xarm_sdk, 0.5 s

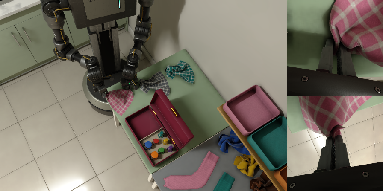R 414 -130 107, 26 10 -96, 95 17 27, 3. L 374 44 14, 6 -6 -100, 2 -100 6, 9. Base. Camera 1164 -179 1753, -37 16 -91, 32 95 3
right.set_servo_cartesian([414.4, -130.1, 107.1, 164.4, -2.7, 100.7])
right.set_gripper_position(27)
left.set_servo_cartesian([374.3, 44.2, 14.2, 176.7, -3.3, 1.2])
left.set_gripper_position(68)
base.move(0.0, 0.0, 0.0)

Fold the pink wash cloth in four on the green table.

right.set_servo_cartesian([399.0, -118.0, 88.5, 167.6, -2.4, 100.6])
right.set_gripper_position(0)
left.set_servo_cartesian([374.0, 45.0, 19.9, 176.9, -3.2, 1.2])
left.set_gripper_position(44)
